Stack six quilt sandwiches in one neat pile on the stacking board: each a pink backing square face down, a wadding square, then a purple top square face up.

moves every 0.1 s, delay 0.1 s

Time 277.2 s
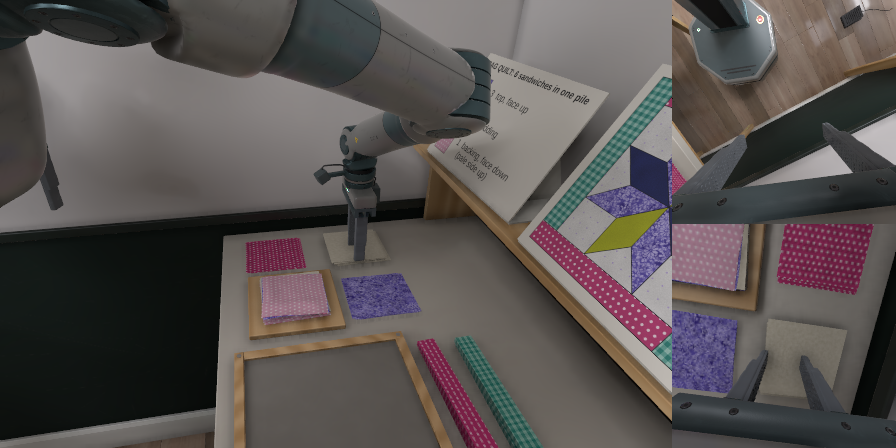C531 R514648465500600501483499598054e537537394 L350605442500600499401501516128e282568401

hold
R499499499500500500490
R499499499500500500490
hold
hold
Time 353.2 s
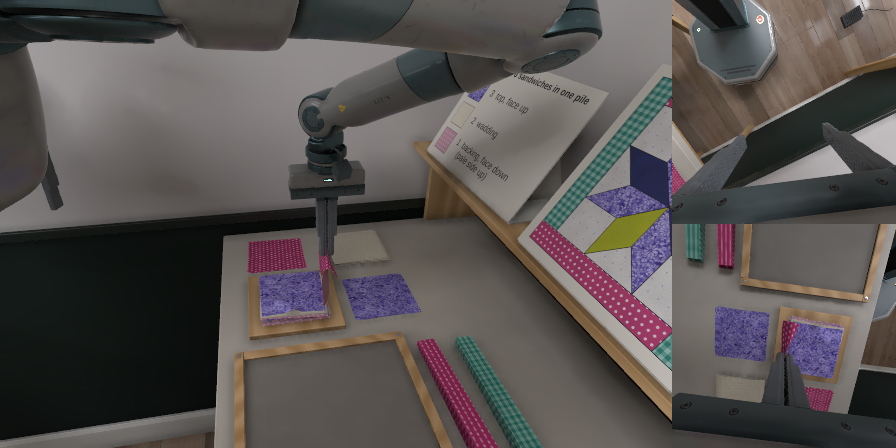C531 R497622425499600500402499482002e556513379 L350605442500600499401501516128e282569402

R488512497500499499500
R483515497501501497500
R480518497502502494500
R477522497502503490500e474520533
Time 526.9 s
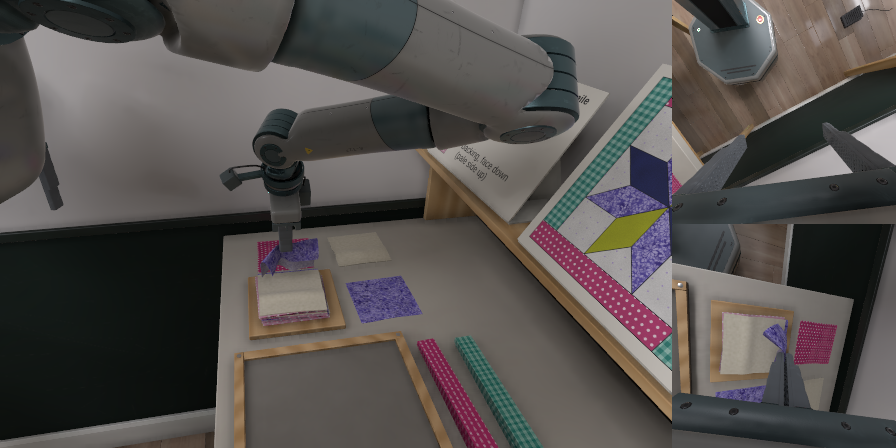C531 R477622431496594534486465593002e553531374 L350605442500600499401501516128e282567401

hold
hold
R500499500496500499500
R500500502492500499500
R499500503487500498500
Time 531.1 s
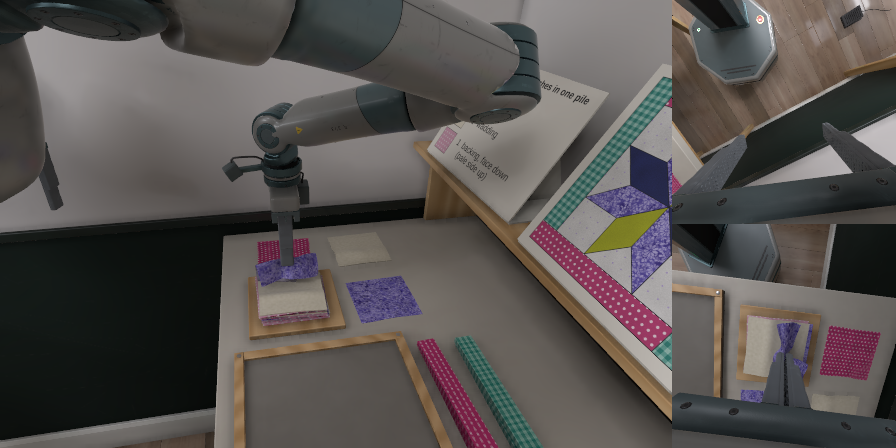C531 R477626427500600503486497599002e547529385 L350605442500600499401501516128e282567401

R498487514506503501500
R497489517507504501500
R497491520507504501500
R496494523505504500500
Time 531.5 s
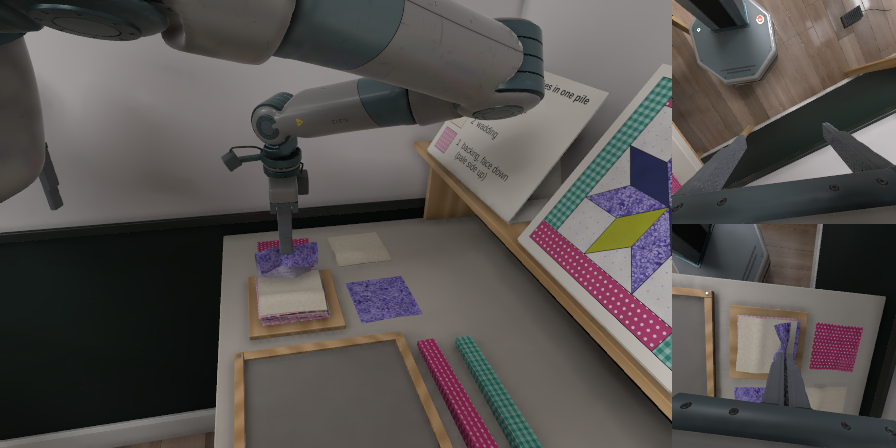C531 R477623432499599510489490599002e548528385 L350605442500600499401501516128e282567401

R495498525
R495503524
R496509521
R497515514501500500500
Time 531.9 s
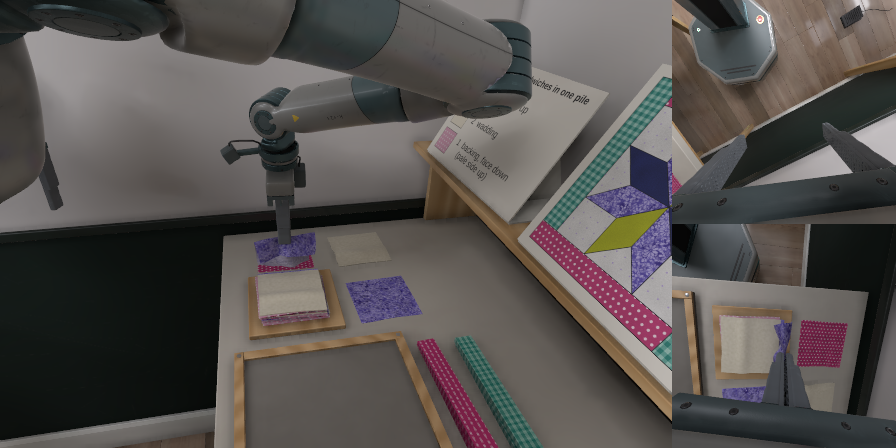C531 R475623440500599512492488599002e545529389 L349605442500600499401501516128e282567401

R498520506
R500518497
R502512490
R502507484
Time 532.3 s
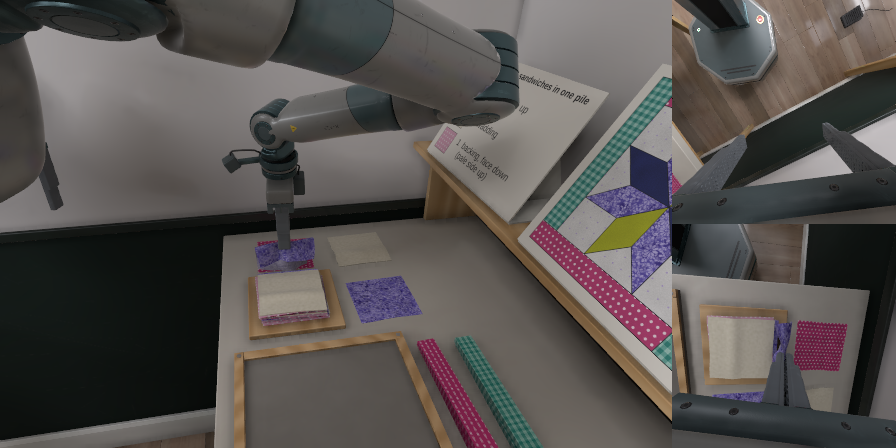C531 R475629440500599513491487599002e543532389 L350605442500600499401501516128e282567401

R503503481
R503502481
R502501483
R501500488
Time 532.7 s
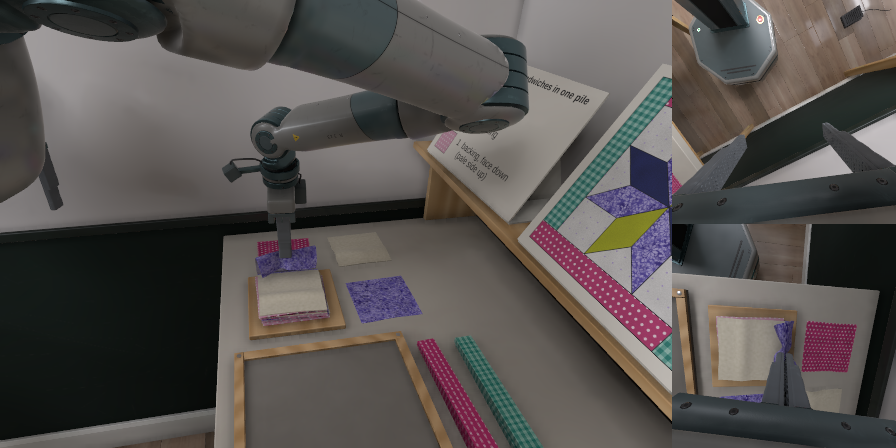C531 R476630435500599513491487599002e545533386 L350605442500600499401501516128e282567401

hold
hold
hold
hold
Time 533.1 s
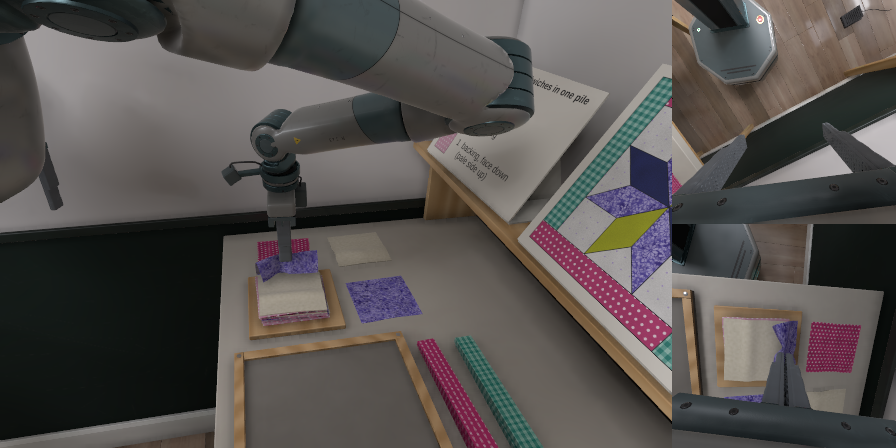C531 R476630434500599513491487599002e546533385 L350605442500600499401501516128e282567401

hold
hold
hold
hold
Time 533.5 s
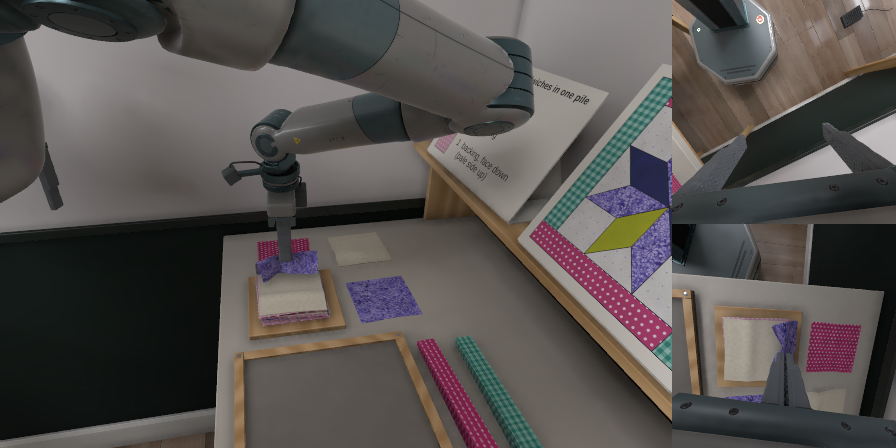C531 R476630433500599513492487599002e546533385 L350605442500600499401501516128e282567401

hold
R500500498
R502500494499500500500e501497501
R503501489497500500500
R504502486495500500500
R503503483493499500500
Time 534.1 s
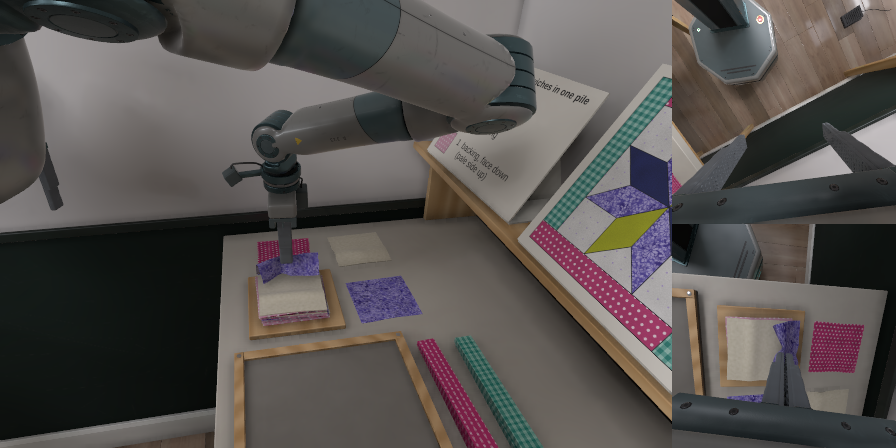C531 R477631431500599511492489599002e547532385 L350605442500600499401501516128e282568401

R503503482491498499500
R502503482489497499500
R502502483488497499500
R502502485488498499500
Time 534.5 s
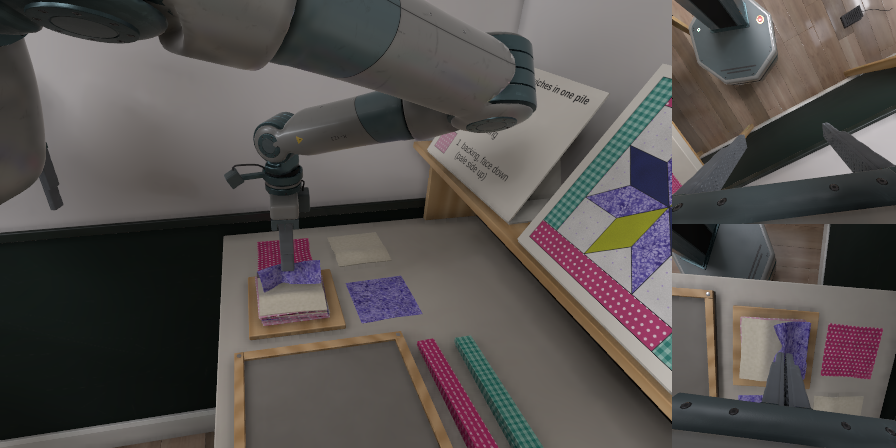C531 R478632426501600500489500599002e546532386 L350604442500600499401501516128e282568401

R501500489491499499500
hold
hold
hold
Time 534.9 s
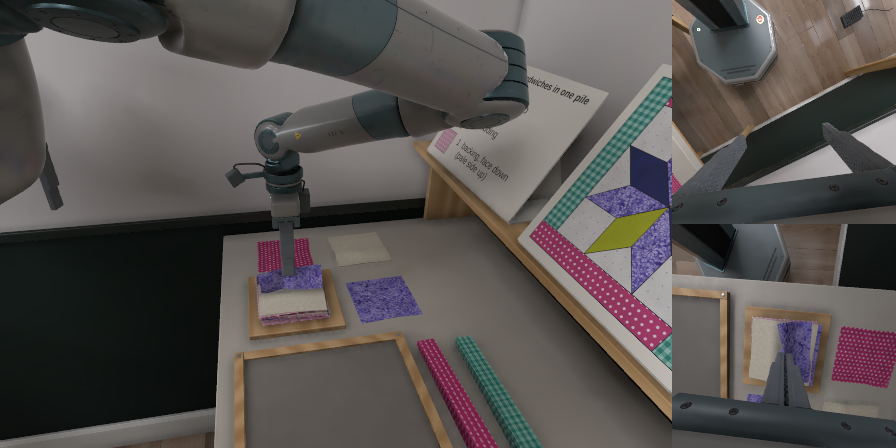C531 R478632423501600492488508599002e545532388 L350605442500600499401501516128e282568401

hold
R500500499
R500500499498500500500
R500498500492500499500
R500497502485501498500
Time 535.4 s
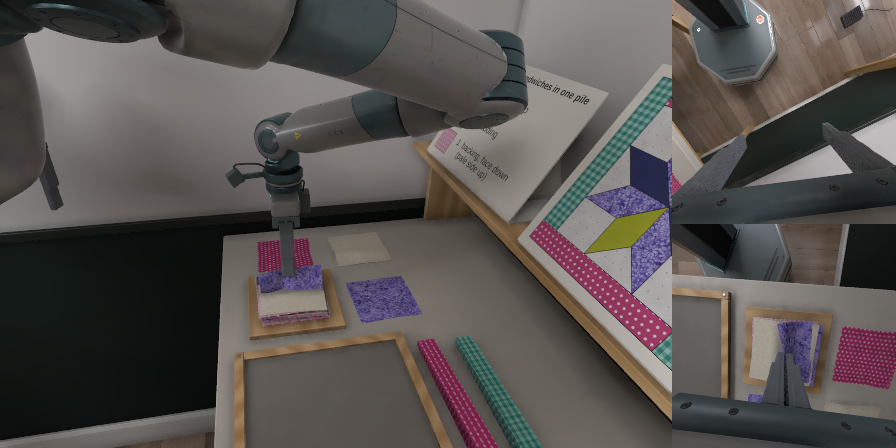C531 R478632423502599490488510599002e544532389 L350604442500600499401501516128e282568401

R500496503480501497500
R499497503477501497500
R499498501476501497500
R499500499477502498500
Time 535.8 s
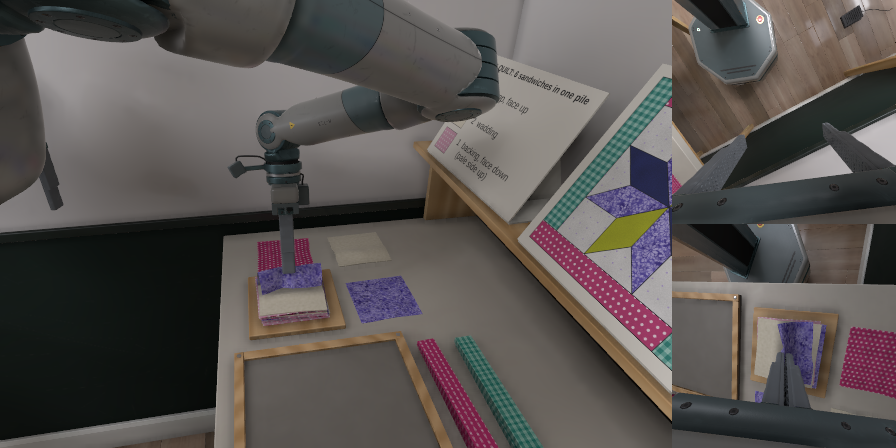C531 R478632424505594468490533594002e536532398 L349605442500600499401501516128e282568401

R500501497478502498500
R500502497481502498500
hold
hold
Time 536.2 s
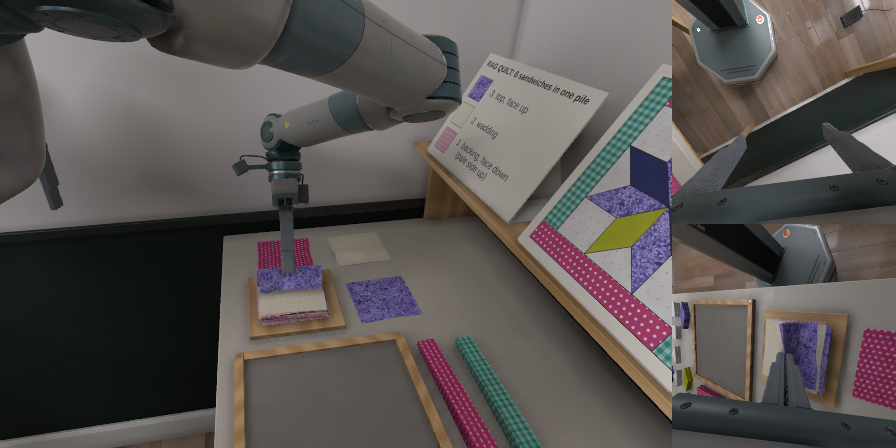C531 R478632424506585448493553585002e528536405 L349605442500600499401501516128e282568401

hold
hold
hold
R501499499500500500500
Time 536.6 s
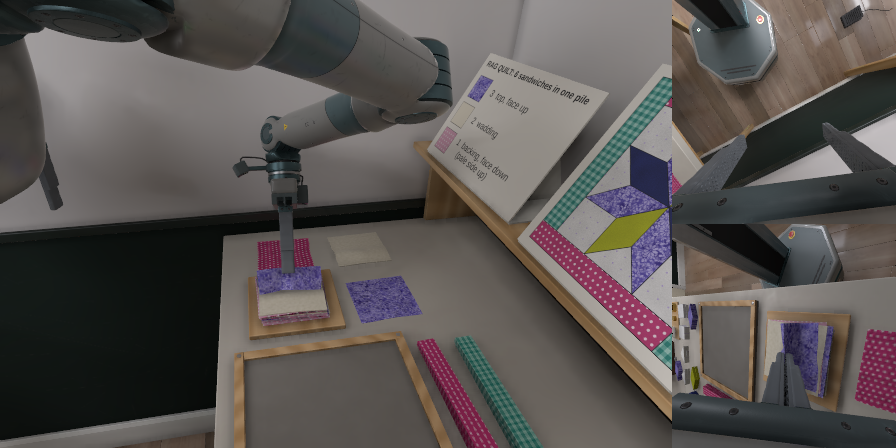C531 R478632423506584446493554584002e527536405 L349605442500600499401501516128e282568401

R500500499499500500500
R501502497497500500500
R501504495496500500500
R501507495
R501508496
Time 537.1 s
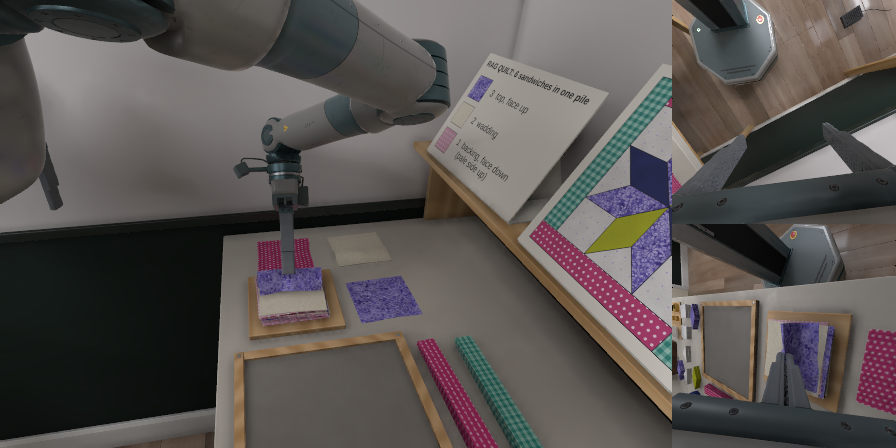C531 R479633423506583444493556582002e526537406 L349605442500600499401501516128e282568401

R500509498501500501500
R499509500504500501500
R499509500509500501500
R500507500511500501500
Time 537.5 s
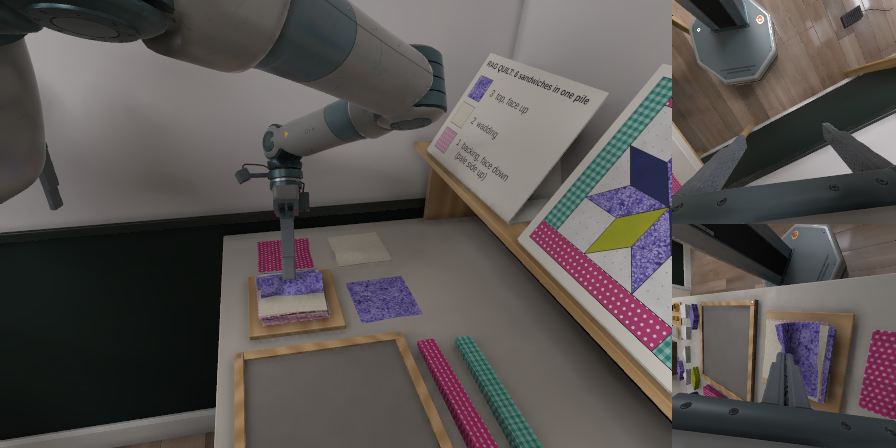C531 R479636423505583445493555583002e526538405 L349605442500600499401501516128e282568401

R500504499509500501500
R501502499506500501500
Re501497501
R500500500
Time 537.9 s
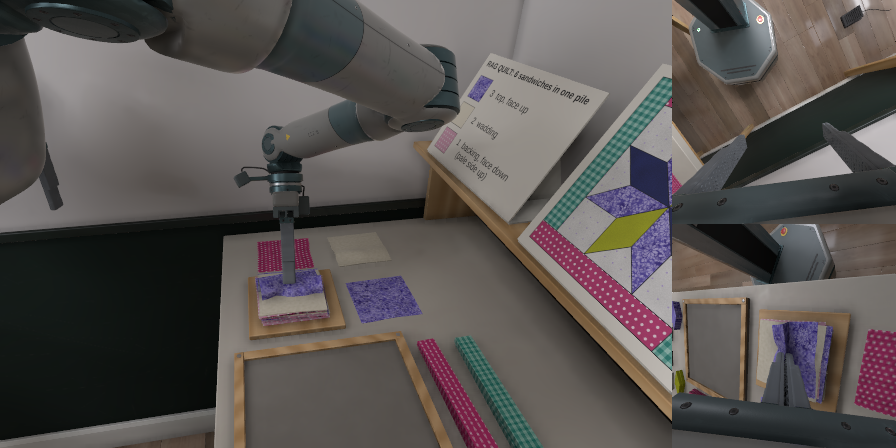C531 R479638423505588453492547588002e529538402 L350604442500600499401501516128e282568401

hold
hold
R500501501506500500500
R500502503512500500500
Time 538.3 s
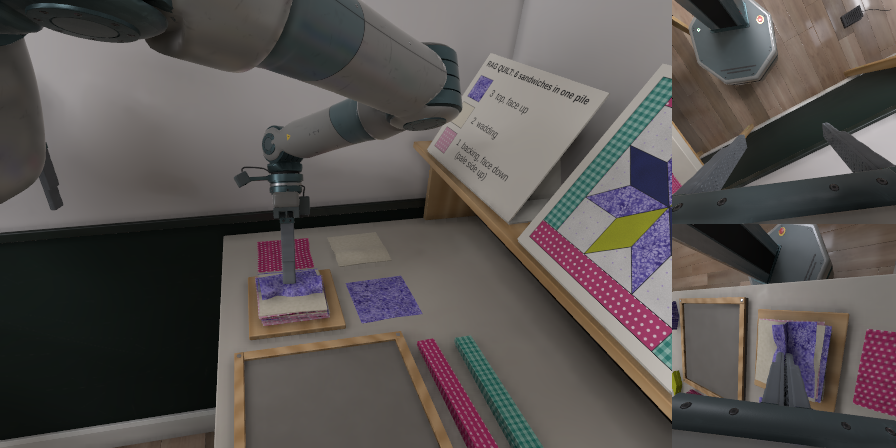C531 R478638423504588454492547588002e530537402 L349605442500600499401501516128e282568401

R500503505518500500500
R499503505521500501500
R500504505522500502500
R499504503521500502500
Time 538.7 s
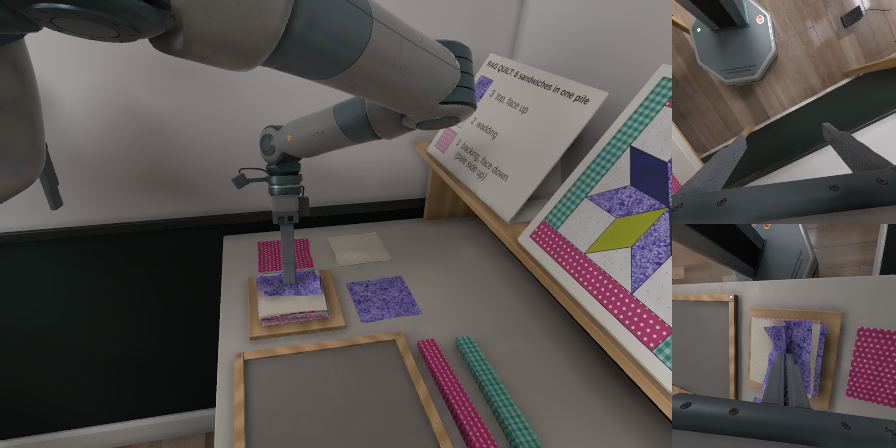C531 R478639425504595471492530595002e536535396 L349605442501600499401501516128e282568401

R499503502515500502500
hold
R499500500504500501500
hold
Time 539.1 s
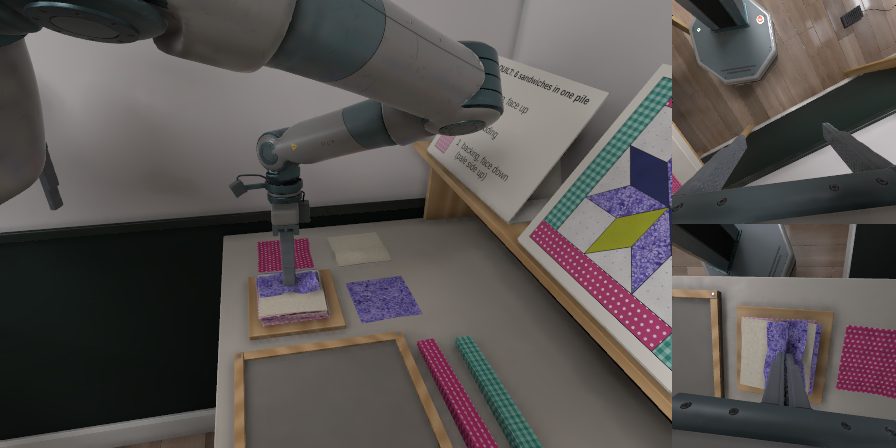C531 R478640426502599486491514599002e540535392 L350604442500600499401501516128e282568401

R500499499
hold
hold
hold
hold
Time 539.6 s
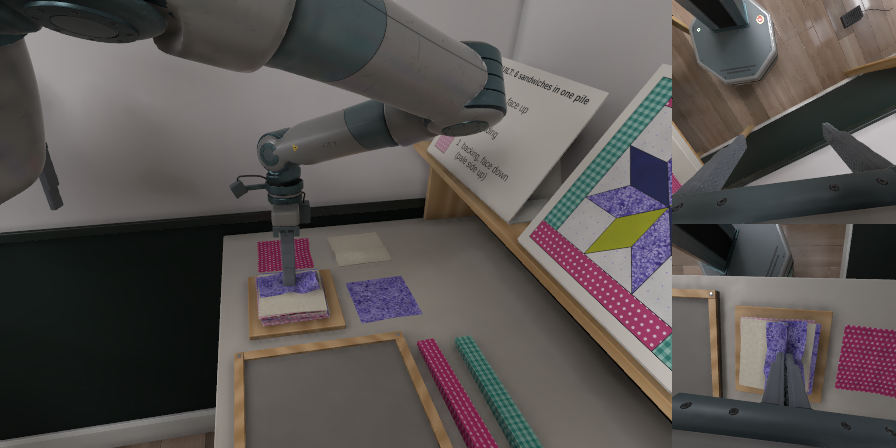C531 R478640426502599487491513599002e540535392 L350605442500600499401501516128e282568401

R500499497
R501499495
R501498492501500500500
R502498490502501500500
R502499489504500500500
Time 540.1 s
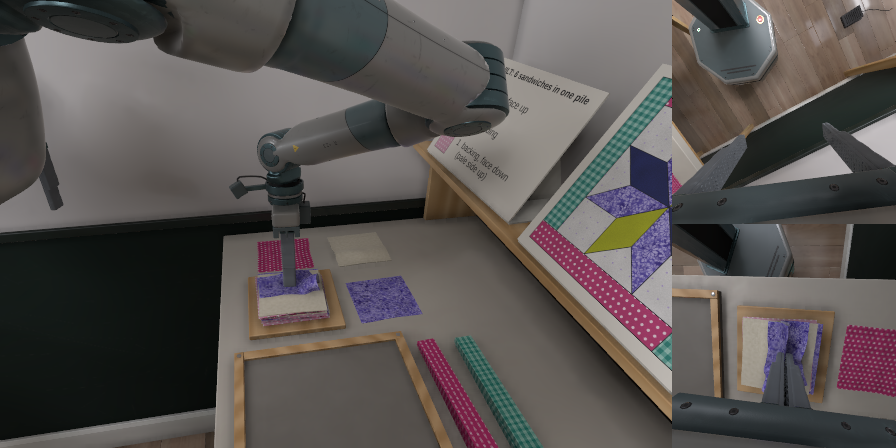C531 R479640424502599487491513599002e541535390 L350605442500600499401501516128e282568401

R502500488505500500500
hold
hold
hold
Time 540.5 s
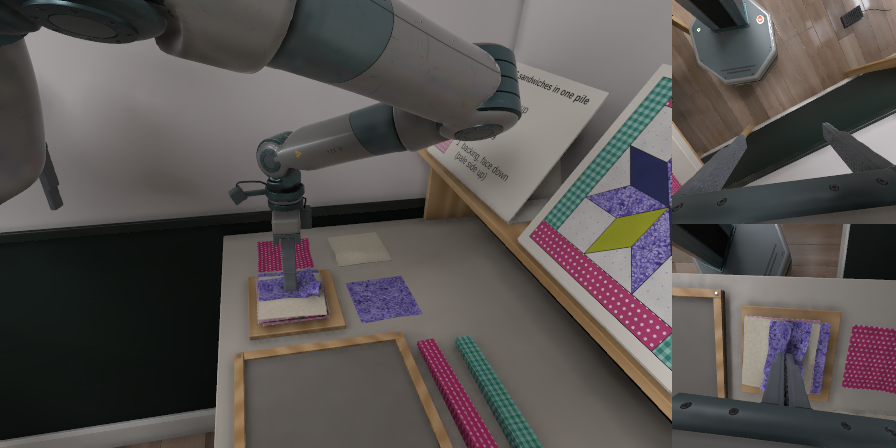C531 R479640422502600492491509599002e543535387 L350604442500600499401501516128e282568401

hold
R500499499
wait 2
R500499502500500501500
R499499505501499501500e498497504
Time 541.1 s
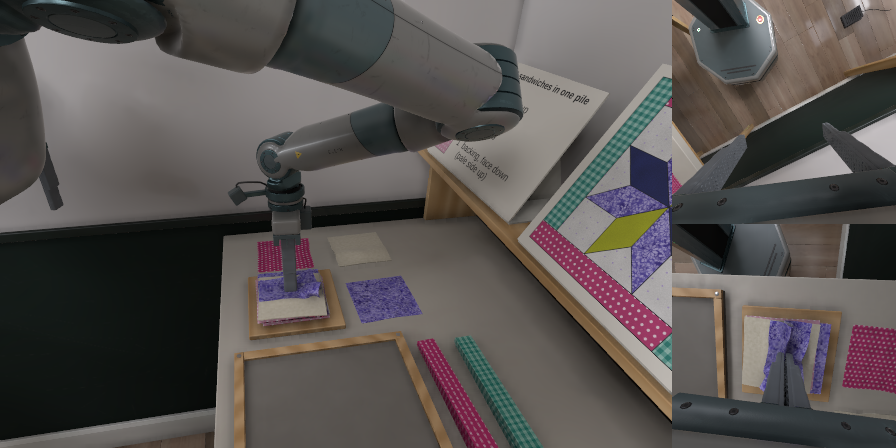C531 R479640421502600492491508599002e544535387 L350605442500600499401501516128e282568401

R499499508
R498499509
R498499509500498500500
R498500509
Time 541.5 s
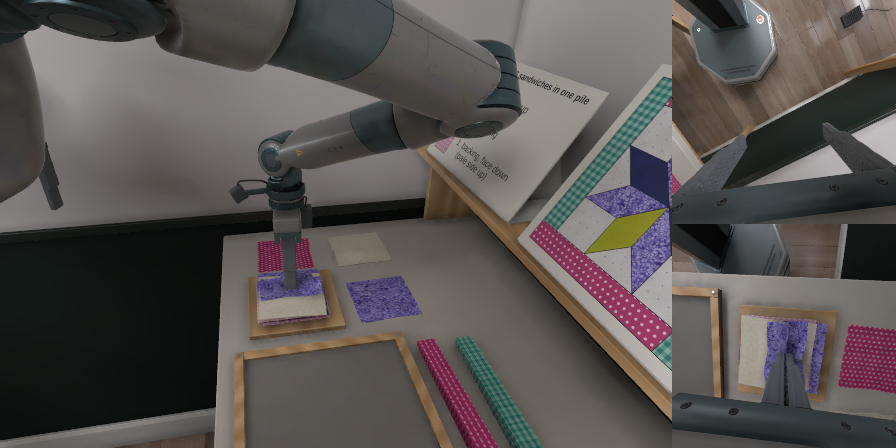C531 R479640424501600492490508599002e543535389 L350605442500600499401501516128e282567401

hold
hold
R499499501
hold
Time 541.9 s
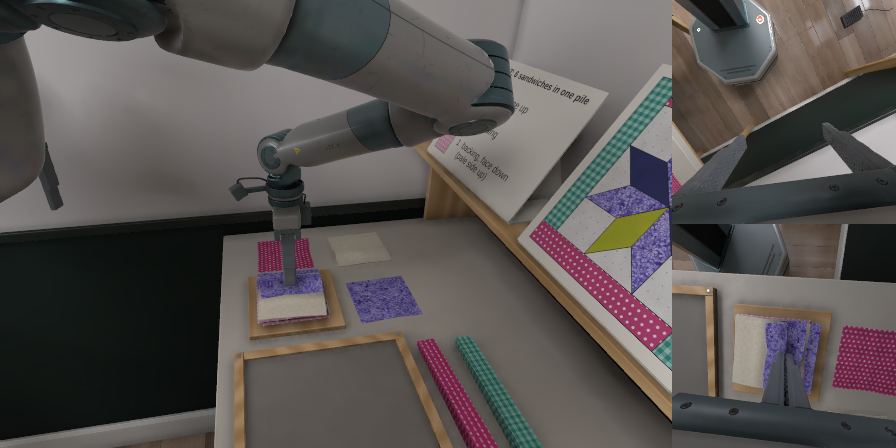C531 R478640426502600492489508599002e542535390 L350605442500600499401501516128e282567401

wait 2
R500499499503500501507
R500499499506500501513
hold
R500500498504500500507
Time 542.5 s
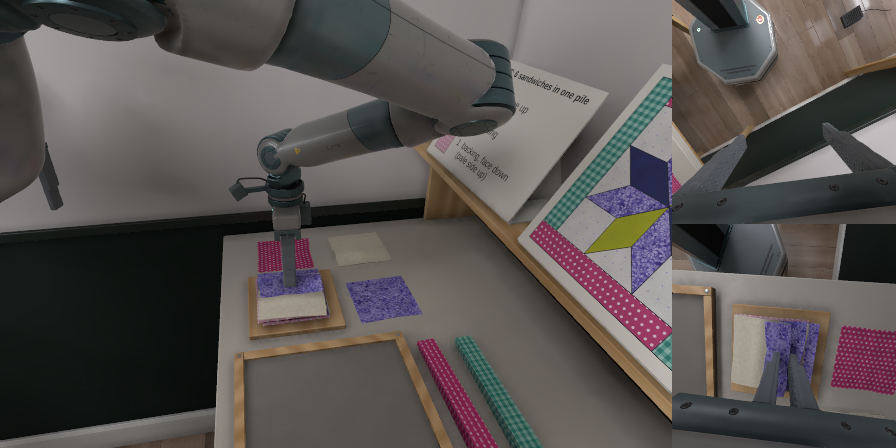C531 R478640426501600495489505599015e543535388 L349605442500600499401501516128e282567401

R500500498
R500500498501500500507
hold
R499499498500500500507
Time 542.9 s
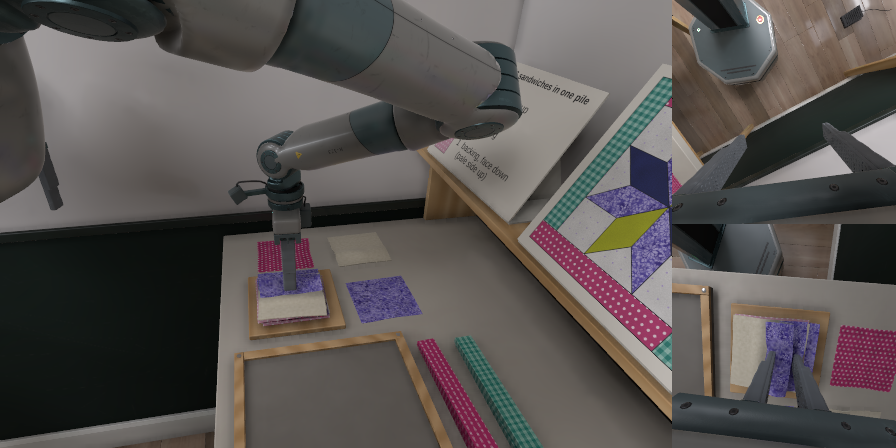C531 R478640426501600498489502599029e543535388 L349605442500600499401501516128e282567401

hold
hold
R500499499
hold
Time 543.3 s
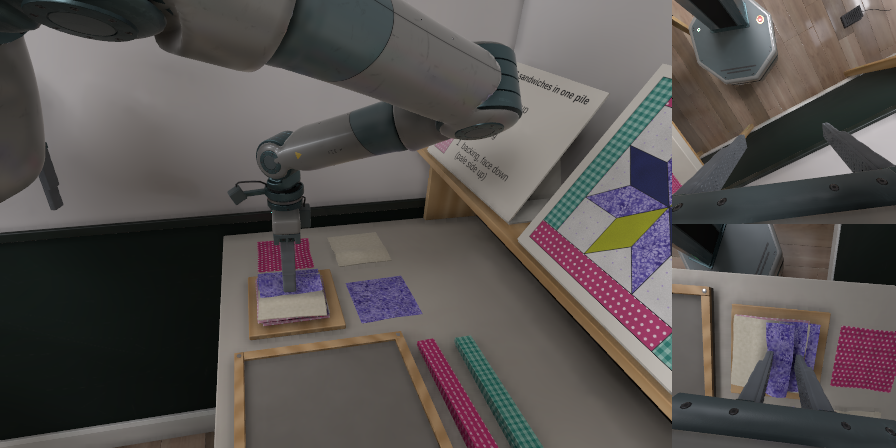C531 R478640426501600498489503599036e543535388 L350605442500600499401501516128e282567401

hold
R501500499
R501501500
R501502500
R501502500
hold
R501501499
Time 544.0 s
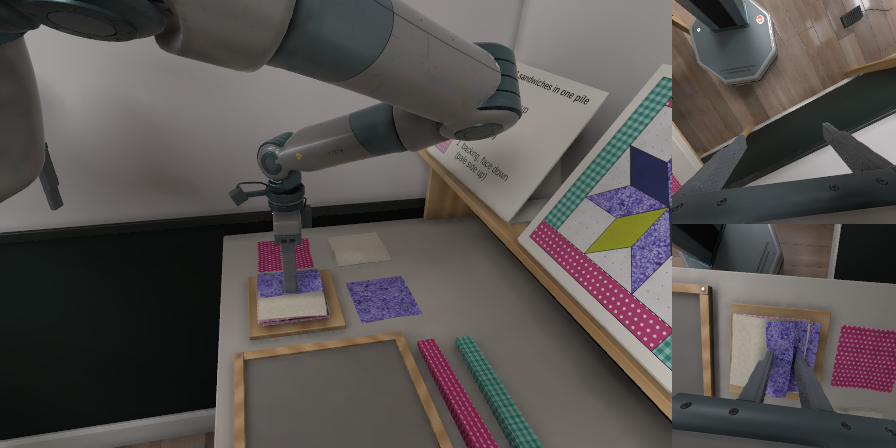C531 R479641426501600498489503599036e543535388 L350605442500600499401501516128e282567401

hold
R500501499
hold
hold
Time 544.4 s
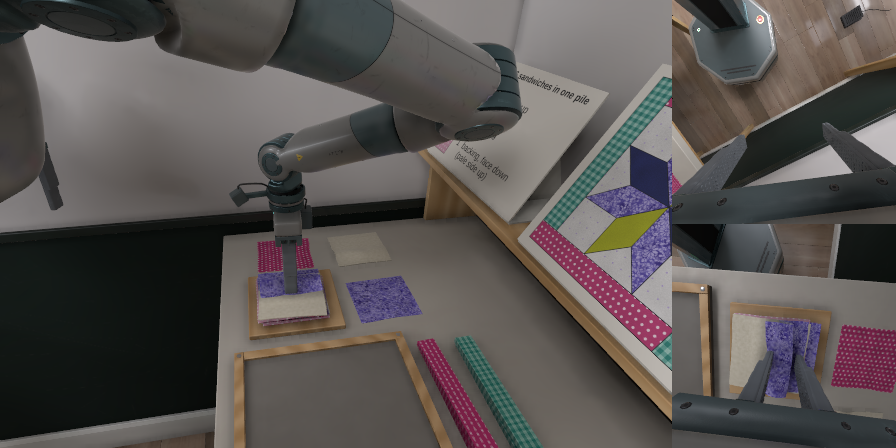C531 R479641426501600498489502599036e543535387 L350605442500600499401501516128e282567401

hold
R500500499
R500501499
hold
R500499499
hold
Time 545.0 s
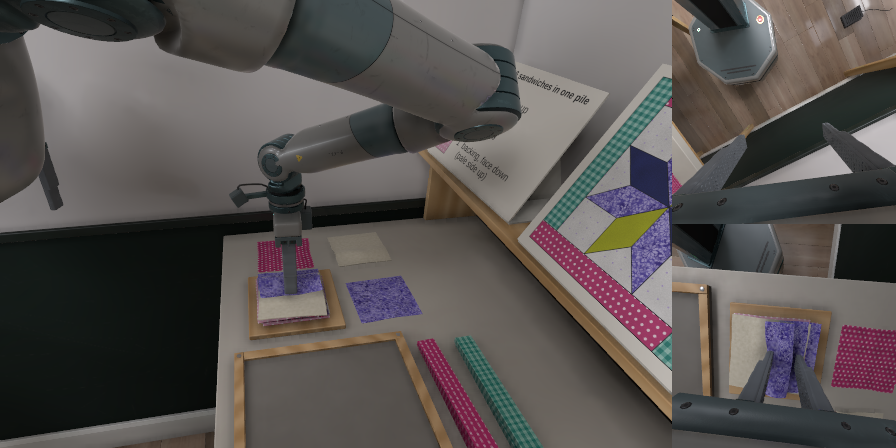C531 R479642426501600498489502599036e543536387 L349605442500600499401501516128e282567401

hold
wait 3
R499500499
R500500499500500500506
R500500498
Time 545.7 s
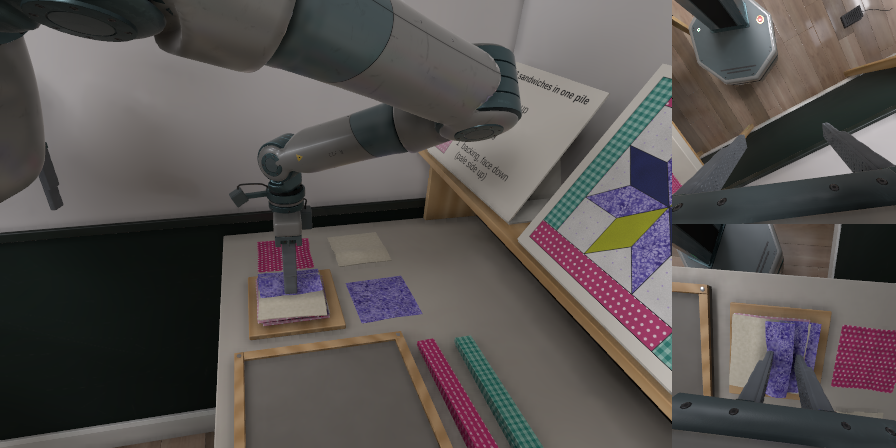C531 R479642426501600498489502599036e543536387 L350605442500600499401501516128e282567401

R500500498
R500500497500500500497
R500500497
R500500496500500500505
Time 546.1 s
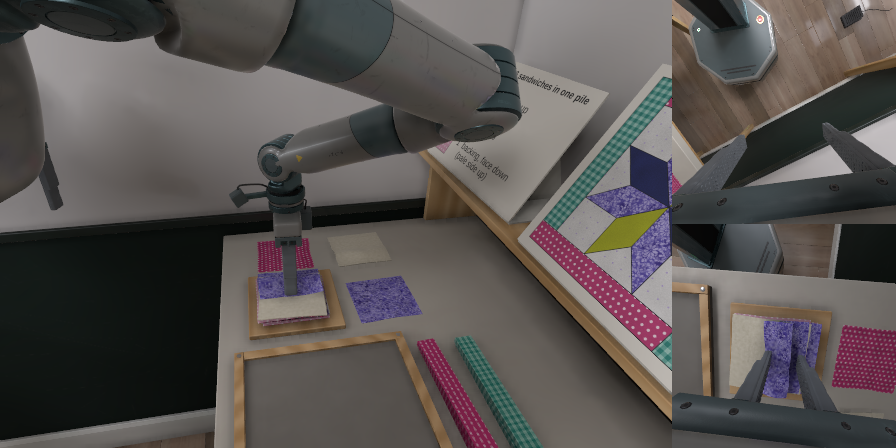C531 R479642426501600498489503599039e543536387 L350605442500600499401501516128e282567401

R500500496500500500508
hold
R501499497501500500503
R500500497
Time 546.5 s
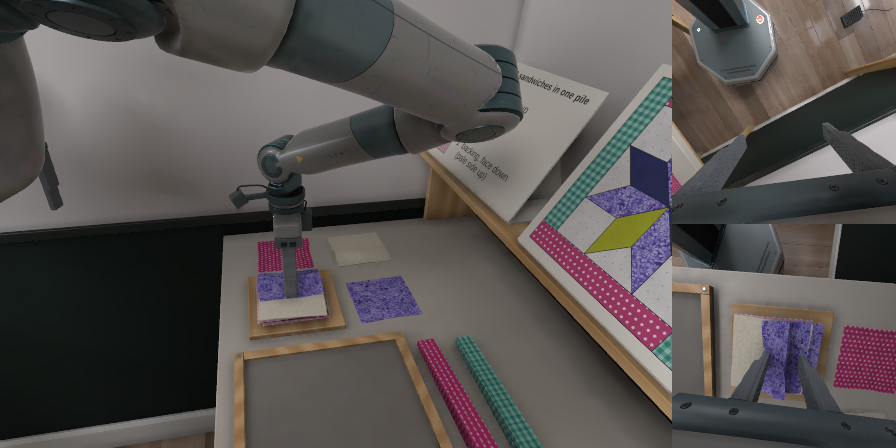C531 R479642425501600498489503599050e544536387 L350605442500600499401501516128e282567401

R500500497
R500500497
R500499497500500500505
R500499496
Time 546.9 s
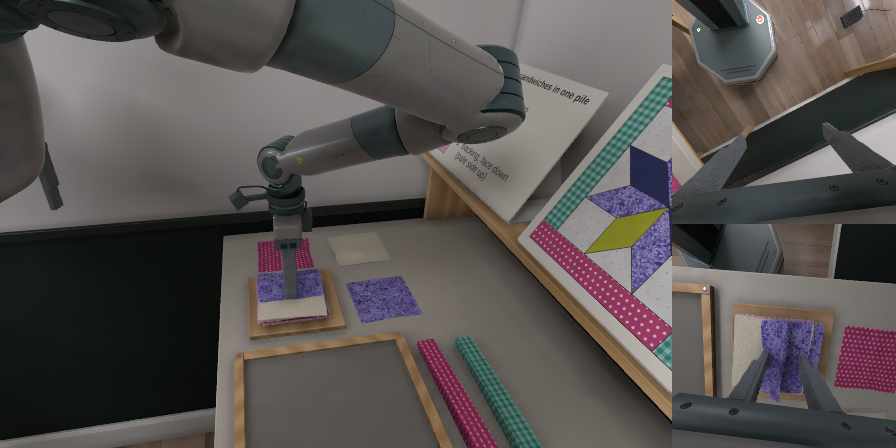C531 R479642424501600498489502599055e544536386 L350605442500600499401501516128e282567401

R500499497500500500503
R500500497
R500500497500500500503
R500500496
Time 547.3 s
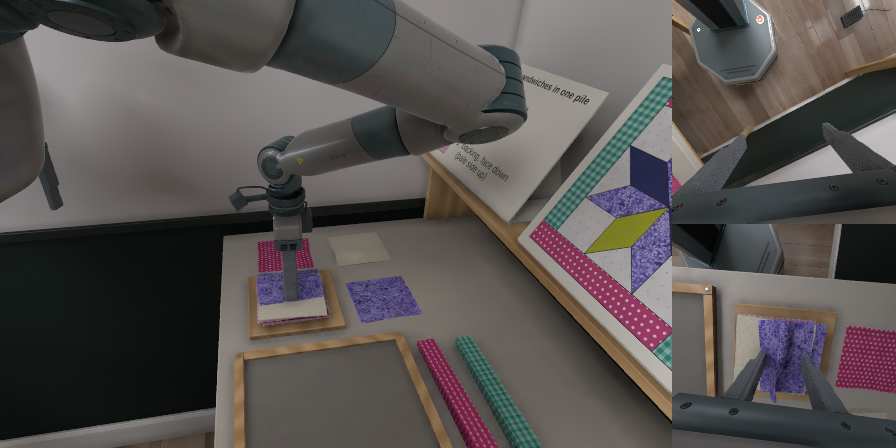C531 R479642423501600498489502599061e544536386 L350605442500600499401501516128e282567401

hold
R500499497
hold
hold
